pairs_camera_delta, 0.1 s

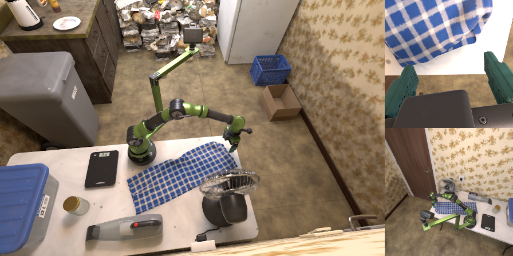R 212 92 1100, -7 55 83, -28 -81 51, 90. Camera 1819, 3 -55 -84

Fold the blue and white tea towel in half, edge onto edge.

position x=-1 y=+0 z=+4 rotation rx=+0.0 ry=+0.6 rz=+0.5
